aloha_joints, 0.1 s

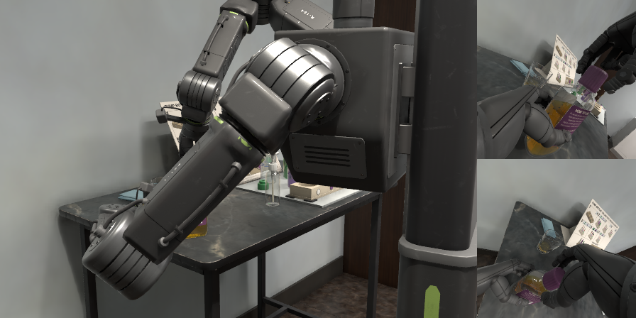R joints 127 6 -130 120 88 -76 150, 427 -64 155, -1 0 -100, 69 -72 -1, 46, tips 13 10 104, 20 68 106, 6 68 105, -8 34 55, -18 33 50. L joints 36 28 -61 85 127 -43 -9, 428 -63 61, -60 -77 -22, -78 62 -3, 39, tips 13 -12 105, 18 -65 105, 4 -63 106, -11 -62 102, -23 -59 92. Torso joints 651. Base. Camera -190 805 397, 48 -85 -20, -87 -49 -1
[0.623, 0.483, -1.057, 1.482, 2.221, -0.754, -0.152, 0.48, 0.013, -0.012, 0.105, 0.018, -0.065, 0.105, 0.004, -0.063, 0.106, -0.011, -0.062, 0.102, -0.023, -0.059, 0.092, 2.210, 0.110, -2.263, 2.101, 1.543, -1.322, 2.615, 0.57, 0.013, 0.010, 0.104, 0.020, 0.068, 0.106, 0.006, 0.068, 0.105, -0.008, 0.034, 0.055, -0.018, 0.033, 0.050, 0.651, 0.000, 0.000, 0.000]

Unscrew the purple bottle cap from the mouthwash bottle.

[0.624, 0.484, -1.059, 1.483, 2.220, -0.753, -0.150, 0.31, 0.012, -0.029, 0.102, 0.018, -0.059, 0.105, 0.004, -0.055, 0.104, -0.011, -0.061, 0.102, -0.022, -0.057, 0.091, 2.208, 0.105, -2.264, 2.095, 1.548, -1.322, 2.615, 0.57, 0.012, 0.009, 0.105, 0.020, 0.068, 0.106, 0.006, 0.068, 0.105, -0.008, 0.034, 0.055, -0.018, 0.033, 0.049, 0.651, 0.000, 0.000, 0.000]
